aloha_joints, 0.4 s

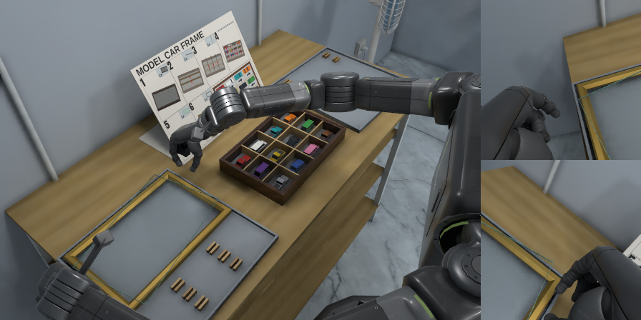R joints 73 15 -66 71 40 -71 58, 649 -31 94, 1 17 -98, 100 -6 0, 15, tips 15 26 124, 16 68 126, 6 44 74, -10 40 66, -21 39 60. L joints 84 46 -84 53 102 -48 2, 671 353 96, -2 -31 -95, -100 5 0, 55, tips 15 1 124, 15 -95 125, 6 -44 74, -10 -40 66, -22 -39 60. Torso joints 265. Base. Camera 206 600 868, 29 -64 -71, -92 -40 -1
[1.465, 0.806, -1.462, 0.918, 1.781, -0.830, 0.037, 0.57, 0.015, 0.001, 0.124, 0.015, -0.095, 0.125, 0.006, -0.044, 0.074, -0.010, -0.040, 0.066, -0.022, -0.039, 0.060, 1.278, 0.265, -1.148, 1.246, 0.699, -1.235, 1.017, 0.15, 0.015, 0.026, 0.124, 0.016, 0.068, 0.126, 0.006, 0.044, 0.074, -0.010, 0.040, 0.066, -0.021, 0.039, 0.060, 0.265, 0.000, 0.000, 0.000]

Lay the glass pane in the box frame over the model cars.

[1.412, 0.796, -1.445, 0.894, 1.790, -0.796, 0.000, 0.57, 0.015, 0.001, 0.125, 0.015, -0.095, 0.126, 0.006, -0.043, 0.073, -0.010, -0.040, 0.066, -0.021, -0.039, 0.060, 1.268, 0.258, -1.152, 1.238, 0.689, -1.225, 1.021, 0.40, 0.015, 0.008, 0.124, 0.016, 0.086, 0.126, 0.006, 0.044, 0.074, -0.010, 0.040, 0.066, -0.021, 0.039, 0.059, 0.265, 0.000, 0.000, 0.000]
